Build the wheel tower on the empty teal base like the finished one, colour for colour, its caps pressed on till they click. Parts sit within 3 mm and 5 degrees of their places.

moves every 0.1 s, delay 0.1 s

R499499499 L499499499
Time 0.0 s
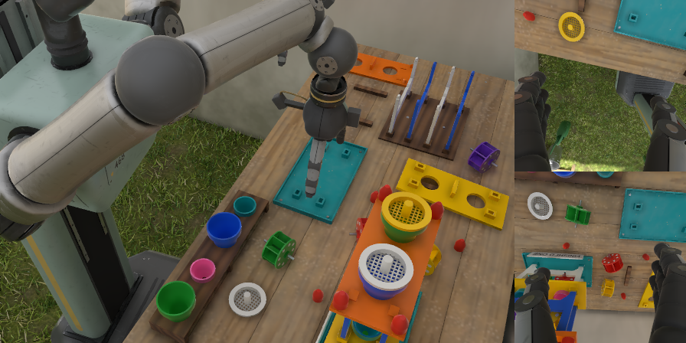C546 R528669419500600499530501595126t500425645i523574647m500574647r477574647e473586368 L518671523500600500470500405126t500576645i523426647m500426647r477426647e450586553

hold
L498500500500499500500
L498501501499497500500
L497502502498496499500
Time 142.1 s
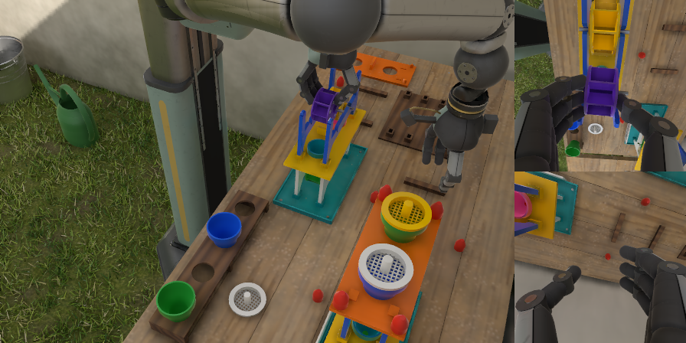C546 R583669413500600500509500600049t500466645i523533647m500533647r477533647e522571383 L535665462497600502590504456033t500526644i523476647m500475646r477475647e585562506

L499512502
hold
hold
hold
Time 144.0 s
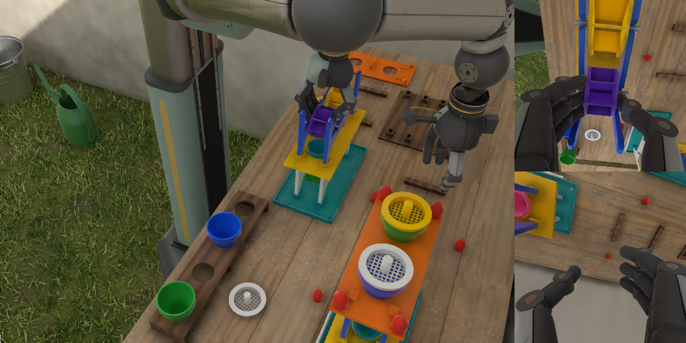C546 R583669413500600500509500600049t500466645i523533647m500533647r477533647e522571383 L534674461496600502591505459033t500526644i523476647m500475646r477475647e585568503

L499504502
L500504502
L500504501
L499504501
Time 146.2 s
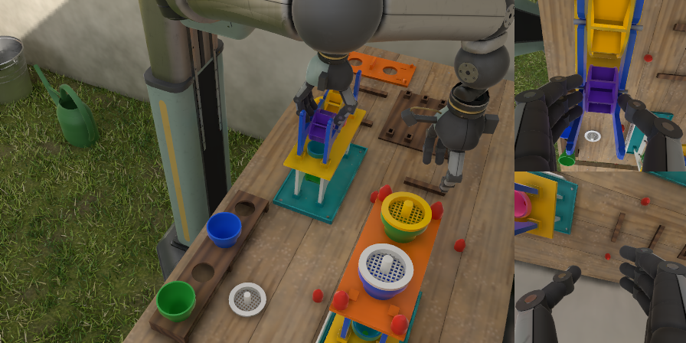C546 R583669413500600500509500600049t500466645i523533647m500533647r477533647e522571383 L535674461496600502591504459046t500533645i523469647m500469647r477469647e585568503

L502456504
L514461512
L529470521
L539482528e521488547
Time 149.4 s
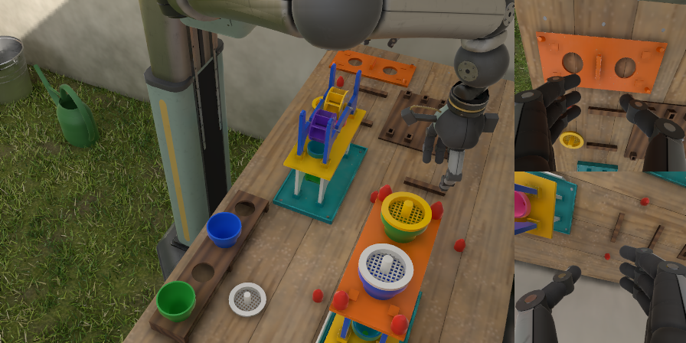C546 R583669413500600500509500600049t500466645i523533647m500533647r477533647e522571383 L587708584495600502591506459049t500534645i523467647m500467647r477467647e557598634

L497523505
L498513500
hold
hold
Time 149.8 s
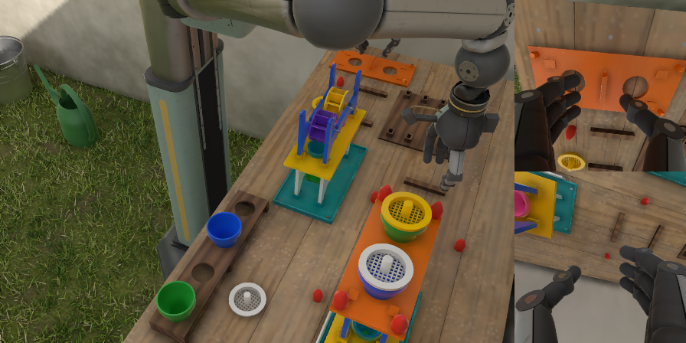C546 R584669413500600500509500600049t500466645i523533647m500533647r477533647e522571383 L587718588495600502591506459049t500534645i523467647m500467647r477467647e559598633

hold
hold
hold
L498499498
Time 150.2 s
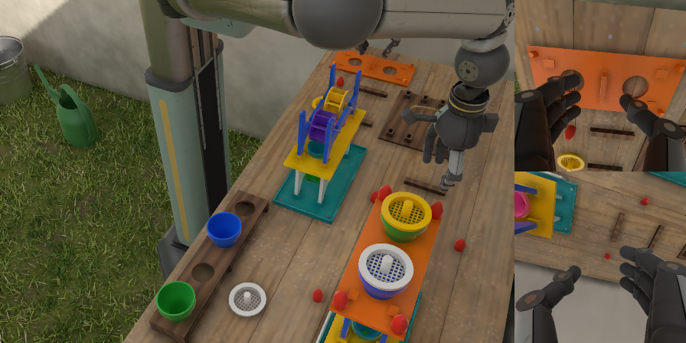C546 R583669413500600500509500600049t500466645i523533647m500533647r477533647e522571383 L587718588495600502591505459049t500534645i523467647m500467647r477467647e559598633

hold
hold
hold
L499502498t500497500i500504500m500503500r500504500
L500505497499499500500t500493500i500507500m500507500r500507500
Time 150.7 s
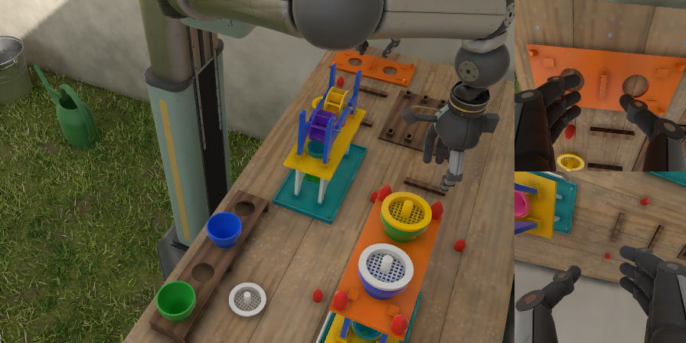C546 R584669413500600500509500600049t500466645i523533647m500533647r477533647e522571383 L587718588495600502591505459049t500534645i523467647m500467647r477467647e559598633

L500507498t500490500i500510500m500510500r500510500
L499509500500500500500t500489500i500511500m500511500r500511500
L499512499t500492498i500505499m500504499r500505499
L499515499t500499500i500501500m500501500r500501500
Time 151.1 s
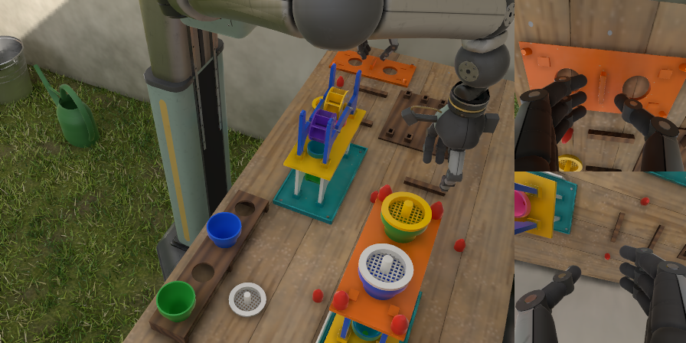C546 R584669413500600500509500600049t500466645i523533647m500533647r477533647e522571383 L587721587495600501591505460032t500526645i523476647m500477647r477477647e562599632

L499514500t500499500i500502500m500502500r500502500
L498510500t500494498i500504499m500503499r500503499
Lt500482493i500510497m500509497r500510497
L499500499t500499501i500501500m500501500r500501500
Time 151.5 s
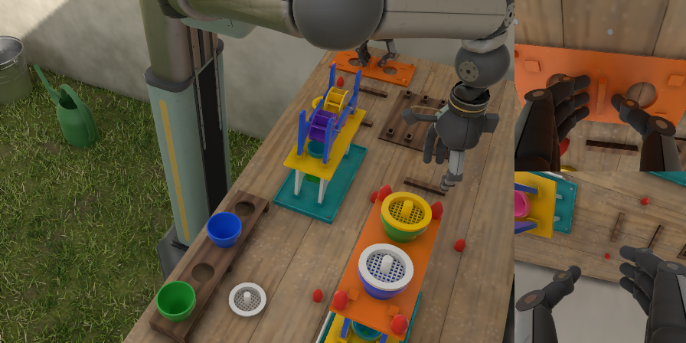C546 R584669413500600500509500600049t500466645i523533647m500533647r477533647e522571383 L587728587495600502591506460025t500522644i523480646m500480646r477480646e566600629

L499499499t500497500i500502500m500502500r500502500
Lt500507504i500496502m500497502r500497502
L499499500t500503502i500499501m500499501r500499501
Lt500499502i500503501m500503501r500503501
Lt500496500i500505500r500505500
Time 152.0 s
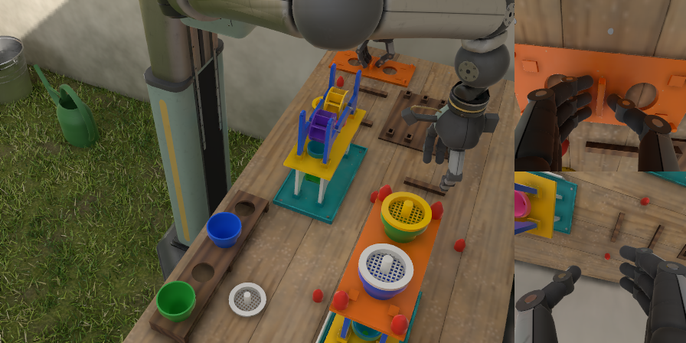C546 R584669413500600500509500600049t500466645i523533647m500533647r477533647e522571383 L587728587495600502591505460018t500517644i523482646m500482646r477483646e566600629

Lt500495500i500505500m500505500r500505500
Lt500495500i500506500m500505500r500505500
Lt500495500i500505500m500505500r500505500
Lt500495500i500506500m500505500r500505500
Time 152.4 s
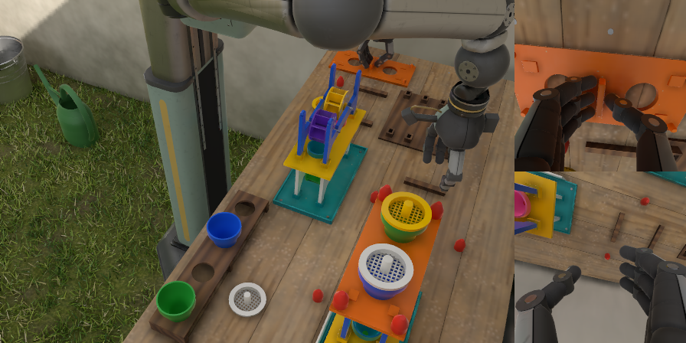C546 R584669413500600500509500600049t500466645i523533647m500533647r477533647e522571383 L587728587495600502591505460010t500514645i523488647m500487647r477488647e566600629

Lt500501500i500501500m500505500r500501500
Lt500499499i500502499m500501499r500502499
Lt500487494i500508497m500506497r500507497
Lt500475487i500513494m500511495r500513494
Lt500468480i500518492m500516493r500518492
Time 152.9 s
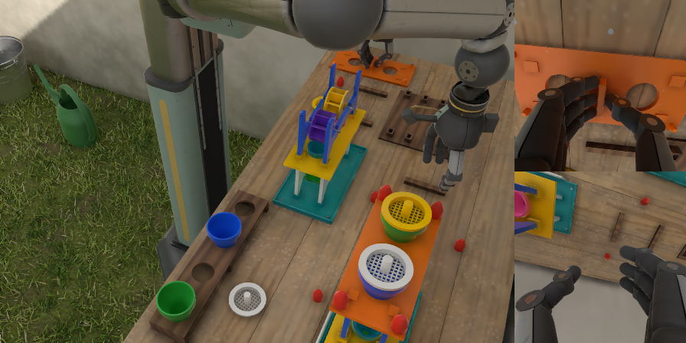C546 R584669413500600500509500600049t500466645i523533647m500533647r477533647e522571383 L587728587495600502591505460004t500513645i523491647m500490646r477490647e566600629

L499497500
L499489499500501500500t500470481i500518491m500516492
L499480498500502500500
L500470493500505500500
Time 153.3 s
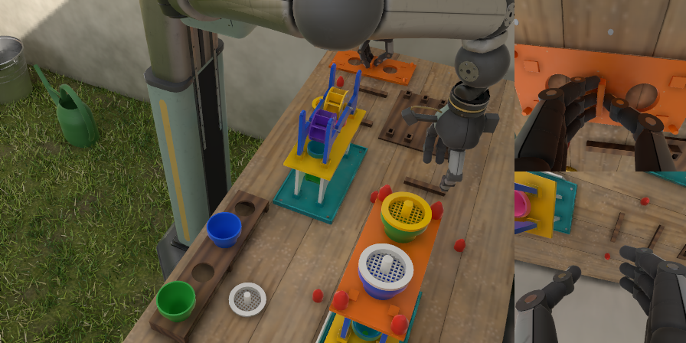C546 R584669413500600500509500600049t500466645i523533647m500533647r477533647e522571383 L587727587495600502591506460002t500510644i523491647m500491646r477491647e565600630

L501464486500509500500
L504461475500511500500
L506461467500512500500
L507463463500513500500
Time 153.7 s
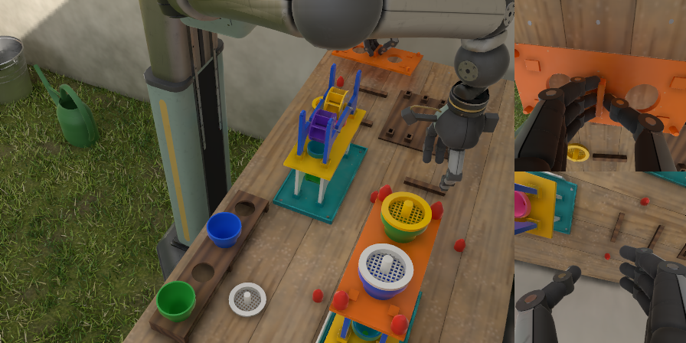C546 R583669413500600500509500600049t500466645i523533647m500533647r477533647e522571383 L588712581495600502586505449002t500510644i523491647m500491646r477491647e562598632

L507463462500513500500
L506464462500513500500
L506464462500513500500
L506463462500513500500
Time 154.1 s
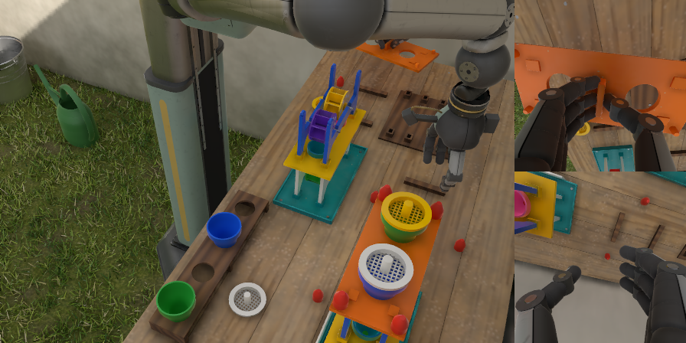C546 R584669413500600500509500600049t500466645i523533647m500533647r477533647e522571383 L592696564496600503574505433002t500510644i523491647m500491646r477491647e572596625

Re501500501 L506463462500513500500e532482469
L506463461500513500500e531470464
L506463461500513500500e527463463
L506463461500513500500e522458461
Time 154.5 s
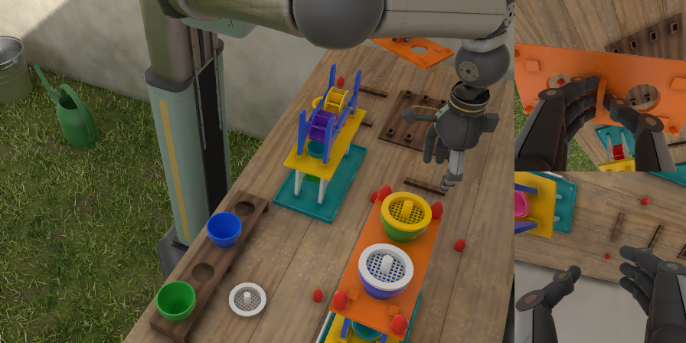C546 R584669413500600500509500600049t500466645i523533647m500533647r477533647e522570383 L595680548496600503559505419002t500510644i523491647m500491646r477491647e586588613

L505463463500512500500e516457459
L506463463500512500500e511455460
L505464462500513500500e507459460
L500466461500513500500e505468461
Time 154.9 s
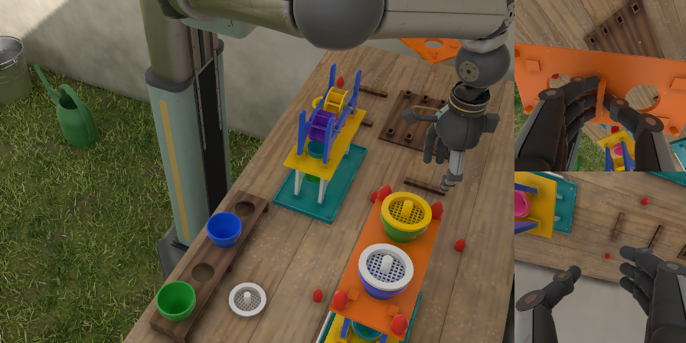C546 R584669413500600500509500600049t500466645i523533647m500533647r477533647e522570383 L599664531497600504542505409002t500510644i523491647m500491646r477491647e593568596

L494467460500513501500e503472461
L485473460500513500500e499469460
L475479460499513500500e497471459
L465486463499513500500e498480461
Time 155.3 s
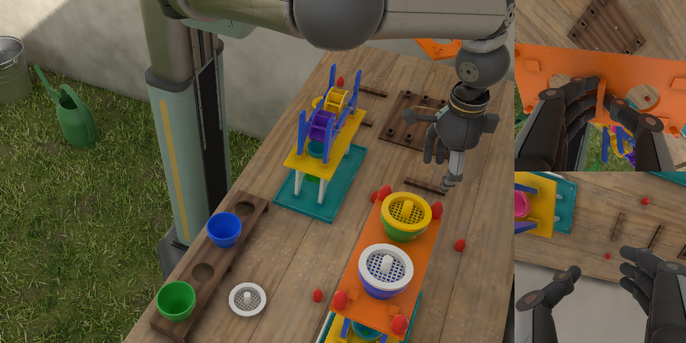C546 R584669413500600500509500600049t500466645i523533647m500533647r477533647e522570383 L597651514498600505523506403002t500510644i523491647m500491646r477491647e594554579

L459493467499513500500e499488462
L456498471500513501500
L455499472500513501500
L455499472499513500500
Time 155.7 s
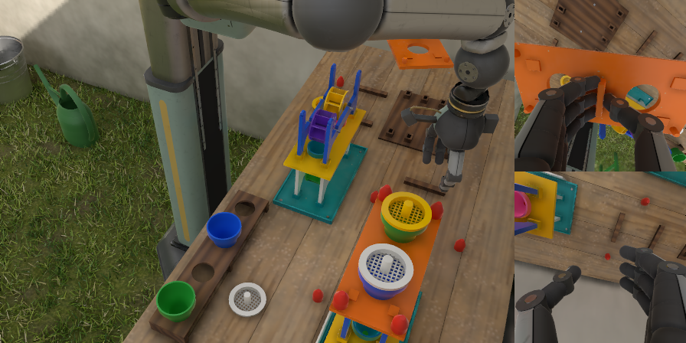C546 R583669413500600500509500600049t500466645i523533647m500533647r477533647e522570383 L581647498499600505503506400002t500510644i523491647m500491646r477491647e594547562

L456500473499512500500t500471482r500518491
L454500472500513501500e489494454
L454500472500513501500e486494454
L454500472499513500500e484496454
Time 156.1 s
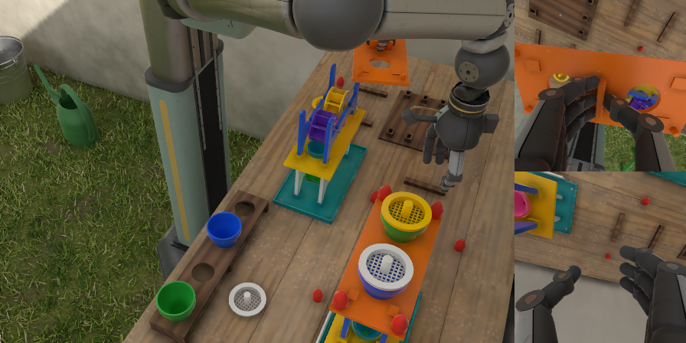C546 R583669413500600500509500600049t500466645i523533647m500533647r477533647e522570383 L564648487500600505486505401002t500510644i523491647m500491646r477491647e591544542

L456501474499513500500e483499456
L464507479500511501500e485504462
L471514483500509501500e488508466
L483519491499507500500
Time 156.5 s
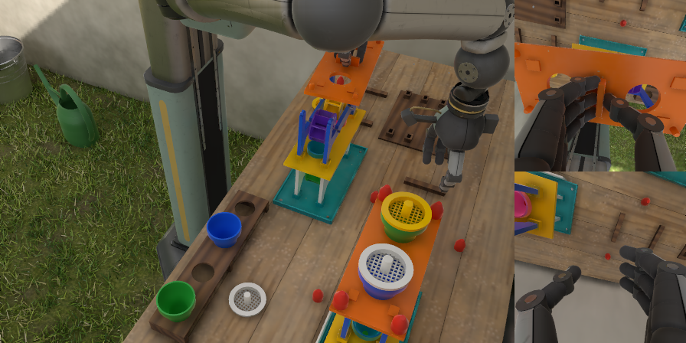C546 R583669413500600500509500600049t500466645i523533647m500533647r477533647e522570383 L545648475501600505467505406002t500510644i523491647m500491646r477491647e583543522

L493518498499504500500
L498511501
L500503502
hold
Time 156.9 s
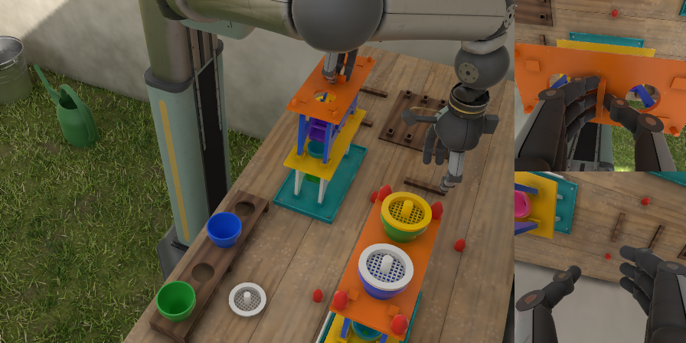C546 R583669413500600500509500600049t500466645i523533647m500533647r477533647e522570383 L539657471501600505459505409002t500510644i523491647m500491646r477491647e582547514

L499499502500501500500
L499499501
hold
hold
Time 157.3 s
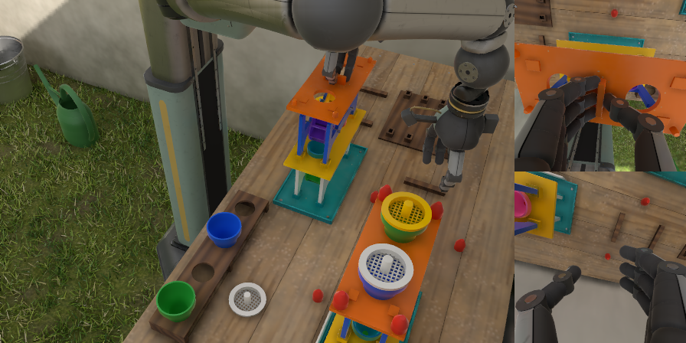C546 R583669413500600500509500600049t500466645i523533647m500533647r477533647e522570383 L539657471501600505458505409002t500510644i523491647m500491646r477491647e582547514

hold
L500499503
hold
hold
hold
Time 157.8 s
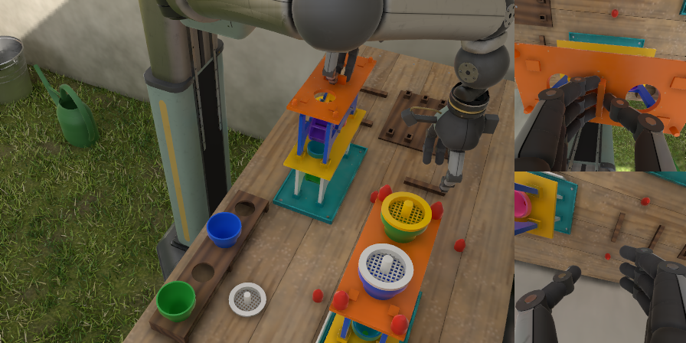C546 R583669413500600500509500600049t500466645i523533647m500533647r477533647e522570383 L539657471501600505458505409002t500510644i523491647m500491646r477491647e582547514

L499501502501499499500
L497503501503499498500
L496504501504500497500
L498504501
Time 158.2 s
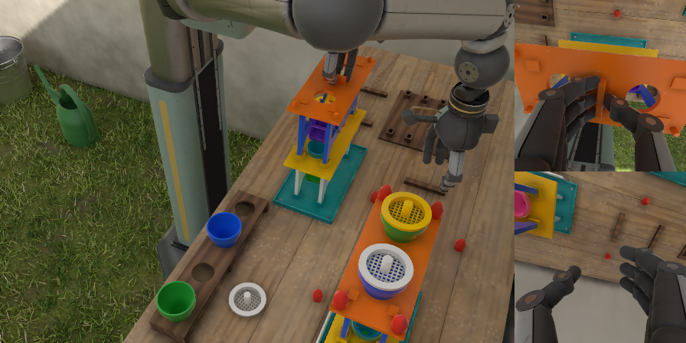C546 R583669413500600500509500600049t500466645i523533647m500533647r477533647e522570383 L539658471502600507459508409002t500510644i523491647m500491646r477491647e581547512

L499503501
L500504501
L500504502
L499504502
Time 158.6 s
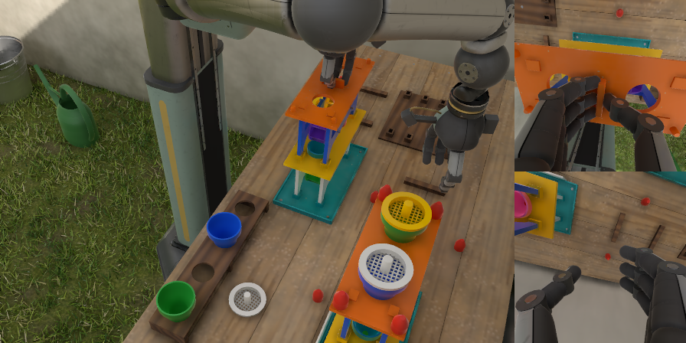C546 R583669413500600500509500600049t500466645i523533647m500533647r477533647e522570383 L538659471504599510459510409002t500510644i523491647m500491646r477491647e579548509

L499504501
L500504501
L500503501
L499502502
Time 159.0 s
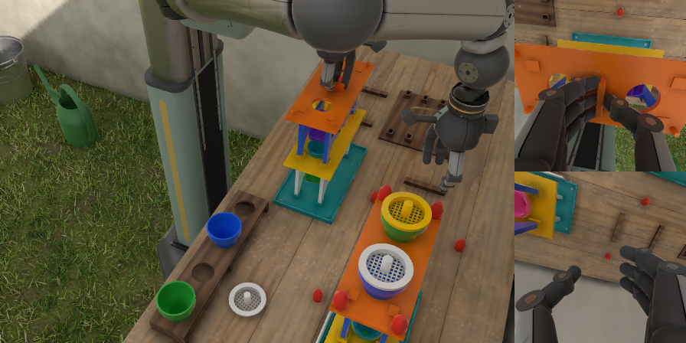C546 R583669413500600500509500600049t500466645i523533647m500533647r477533647e522570383 L539662471504599510459510409002t500510644i523491647m500491646r477491647e579550508

L500499502t500472483
hold
L500499501
hold
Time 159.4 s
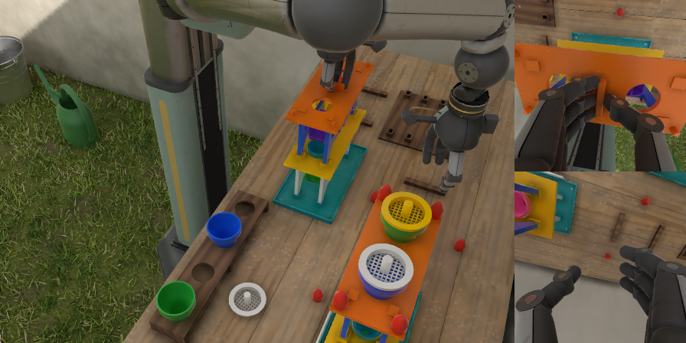C546 R583669413500600500509500600049t500466645i523533647m500533647r477533647e522571383 L539662471504599509459510409001t500510644i523491647m500491646r477491646e580550508

hold
hold
R506506502500501500500t500501500i500498500m500498500r500498500 L499499502t500477487i500515493m500513494r500515493
R514515503500502500500t500505500i500494500m500495500r500495500 L499500502t500491496i500506498m500505498r500506498
R521522503500504500500m500495500r500495500 Lt500501500i500499500m500499500r500499500
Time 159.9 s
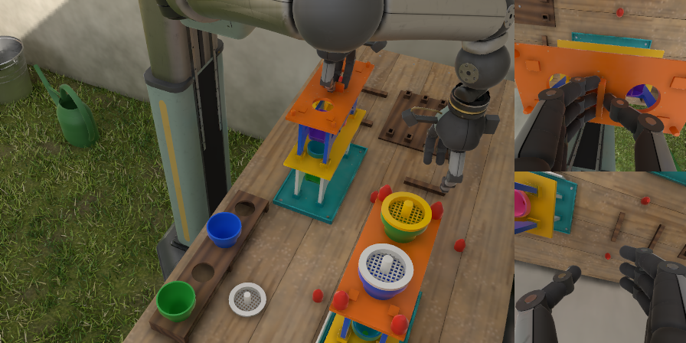C546 R584670413500600500510500600049t500466645i523532647m500532647r477533647e523571384 L538662471504599510459510409002t500510644i523491647m500491646r477491647e580550508

R526527503501505500500t500505500m500495500r500495500
R530531504501505499500i500498499m500498499r500498499 Li500499500m500499500r500499500
R530534505500505499500t500511498i500493499m500494499r500494499 Lt500501500
R528538504500505499500t500501500i500499500m500499500r500499500 Lt500502500i500498500m500498500r500498500
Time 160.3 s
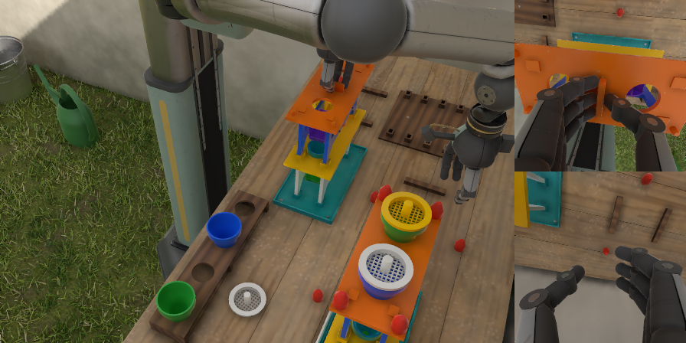C546 R596682414500600501516499599038t500471645i523527647m500527646r477527647e533580390 L539662471504599509459510409005t500512644i523489647m500489646r477489647e580550508

R524540504501506499500t500506499i500497500m500496500r500496500 L500498502500499500500t500507500i500492499m500493499r500493499
R519542503501506499500t500497501i500502501m500502501r500501501 L501488502500496500500t500513500i500489499m500490500r500490499
R514543502500505499500i500502500r500501500e516532523 L504478503500492500500t500515500i500488500m500489500r500489500
R509539502500504499500m500502500e510529520 L516477509500484500500t500510500i500491500m500491500r500491500
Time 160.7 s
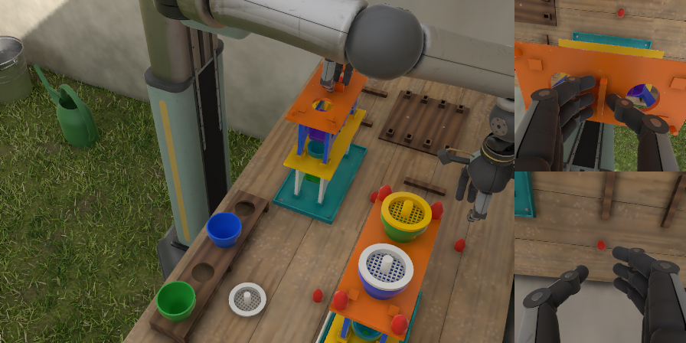C546 R607700415500600503525497597031t500476644i523524647m500524646r477524646e542594400 L539660471503599509461510408017t500518644i523483646m500483646r477483646e580549510

R504532502500504499500e507526515 L530481516499477500500m500494500
R501528501500503499500e504523511 L542488522498472500500r500497500
R500520501e504517509 L548496525499470500500
R499511501 L550500525499468500500
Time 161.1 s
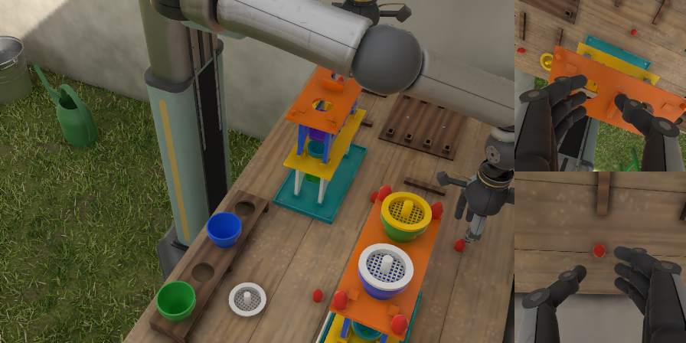C546 R609714416500600503530497595035t500473645i523526646m500526646r477526646e545605407 L548652476501600509486509401035t500527644i523475646m500475646r477475646e587546526

L550500524499468500500
R499498500500501500500 L547502526499469499500
R499498500 L544505529499469499500
L538512534499469499500e509515546
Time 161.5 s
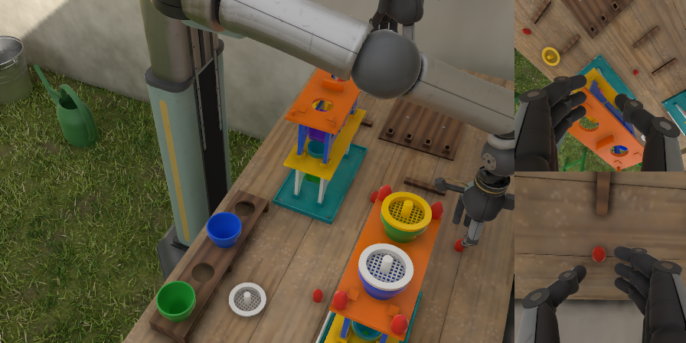C546 R610719416501600503531497595035t500473645i523526646m500526646r477526646e545607408 L573653489496600506540507409036t500528644i523474646m500474646r477475646e596550548

L532519539499468498500
L521526541499469498500
L512531543499469498500
L506534543500469498500
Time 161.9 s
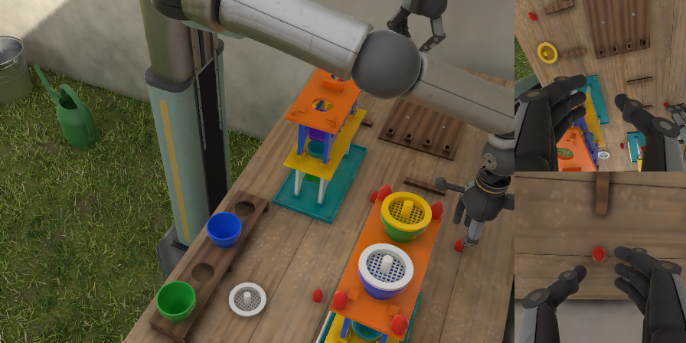C546 R610719416501600503531497595035t500473645i523526646m500526646r477526646e545607408 L587661505495600503578506437036t500528644i523474646m500474646r477475646e599559569

L503534541500469498500e499526537
L502535541500468498500e496527538
L501535541500469498500e493534542
L501535542500469498500e488538544
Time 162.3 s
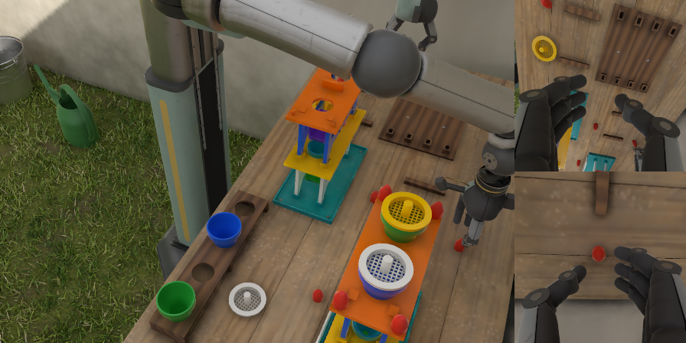C546 R610719416501600503531497595035t500473645i523526646m500526646r477526646e545607408 L589676523496600500598504481036t500528644i523474646m500474646r477474646e598571588

L501534541500469498500e483538543
L501530536500473499500e481532537
L501527532501476499500e482525530
L501521525501480499500e486517520
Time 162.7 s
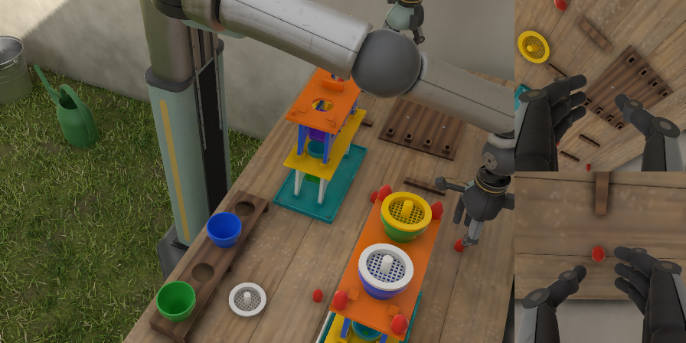C546 R610719416501600503531497595035t500473645i523526646m500526646r477526646e545607408 L589692541498600499597502526036t500528644i523474646m500474646r477474646e590587607

L500516518500485499500e488513516
L499508509500492499500e493508509
hold
hold
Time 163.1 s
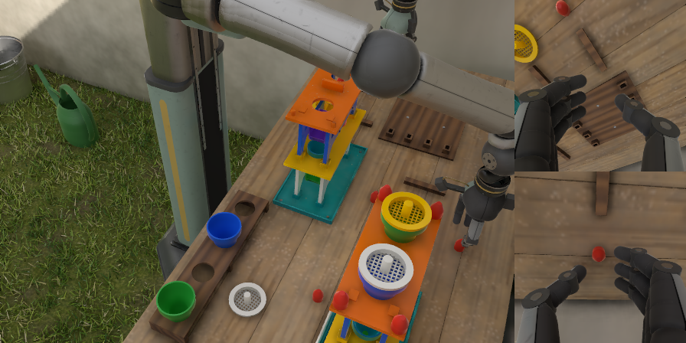C546 R610719416500600503531497595035t500473645i523526646m500526646r477526646e545607408 L590699550499600500588501547036t500528644i523474646m500474646r477474646e584593614

L499499499
hold
hold
R498499500 L498499499
R498499499 L498498498
